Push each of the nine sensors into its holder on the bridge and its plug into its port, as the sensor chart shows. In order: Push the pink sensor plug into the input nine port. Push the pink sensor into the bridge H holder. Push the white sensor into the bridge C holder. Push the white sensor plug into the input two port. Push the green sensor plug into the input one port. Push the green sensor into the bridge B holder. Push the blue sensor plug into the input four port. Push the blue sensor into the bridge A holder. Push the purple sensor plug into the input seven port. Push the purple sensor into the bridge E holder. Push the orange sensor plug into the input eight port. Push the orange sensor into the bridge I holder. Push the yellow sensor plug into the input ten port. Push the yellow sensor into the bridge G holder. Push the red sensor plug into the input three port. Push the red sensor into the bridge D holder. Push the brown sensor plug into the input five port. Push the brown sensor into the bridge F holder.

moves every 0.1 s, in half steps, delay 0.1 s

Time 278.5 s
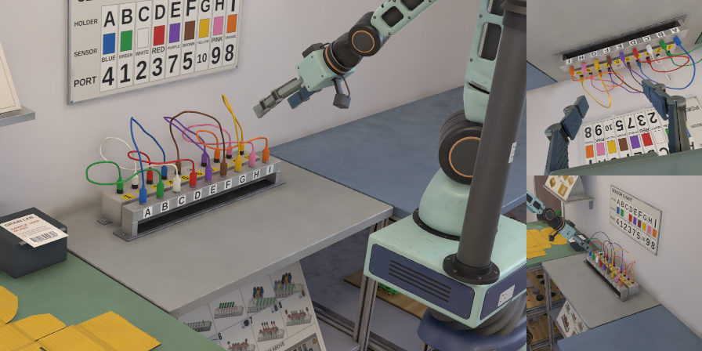C523 R525647680447571546434500425097e611540603

hold
hold
hold
hold
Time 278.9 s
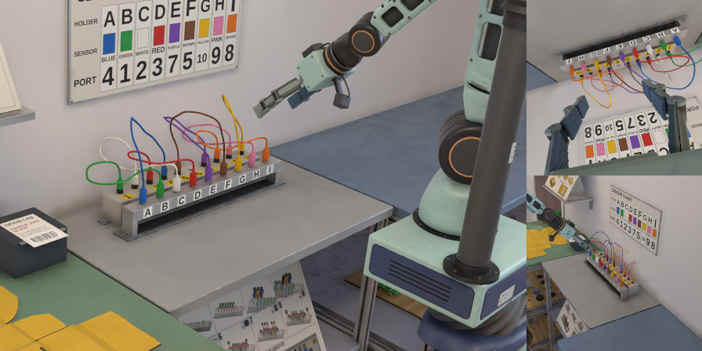C523 R525647680447571546434500425097e611540603

done
